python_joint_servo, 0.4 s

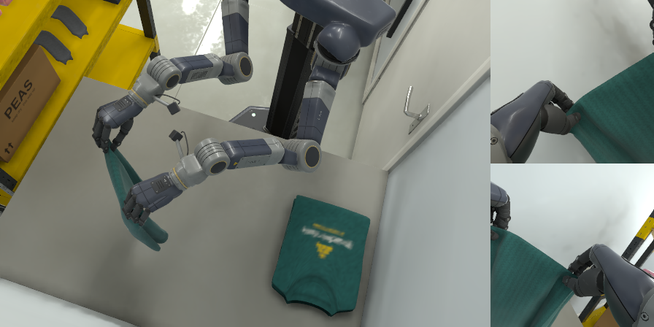R joints -46 74 39 66 -46 -51 10, 728 27 438, 58 14 -80, 81 -12 57, 0, tips 21 43 124, 21 60 127, 4 56 126, -12 50 122, -28 51 109. L joints 27 79 -46 60 42 -48 8, 781 209 438, 57 -6 -82, -80 19 -57, 0, tips 19 -43 123, 17 -60 127, 4 -55 125, -12 -49 122, -28 -51 110. Torso joints 637. Base. Camera 820 567 1409, -31 -26 -91, -75 66 6
right.servo_j([-0.796, 1.283, 0.680, 1.144, -0.797, -0.892, 0.180])
right.gripper.move(0.000)
right.move_thumb(0.021, 0.043, 0.124)
right.move_index(0.021, 0.060, 0.127)
right.move_middle(0.004, 0.056, 0.126)
right.move_ring(-0.012, 0.050, 0.122)
right.move_little(-0.028, 0.051, 0.109)
left.servo_j([0.471, 1.379, -0.811, 1.051, 0.740, -0.838, 0.135])
left.gripper.move(0.000)
left.move_thumb(0.019, -0.043, 0.123)
left.move_index(0.017, -0.060, 0.127)
left.move_middle(0.004, -0.055, 0.125)
left.move_ring(-0.012, -0.049, 0.122)
left.move_little(-0.028, -0.051, 0.110)
torso.move(0.637)
base.move(0.000, 0.000, 0.000)

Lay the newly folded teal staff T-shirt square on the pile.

right.servo_j([-0.796, 1.284, 0.680, 1.142, -0.799, -0.891, 0.182])
right.move_thumb(0.017, 0.056, 0.118)
right.move_index(0.020, 0.045, 0.122)
right.move_middle(0.004, 0.050, 0.123)
right.move_ring(-0.012, 0.049, 0.121)
left.servo_j([0.472, 1.379, -0.811, 1.050, 0.741, -0.837, 0.135])
left.move_thumb(0.021, -0.073, 0.106)
left.move_index(0.020, -0.035, 0.116)
left.move_middle(0.005, -0.046, 0.120)
left.move_ring(-0.012, -0.050, 0.122)
base.move(0.001, 0.000, 0.012)
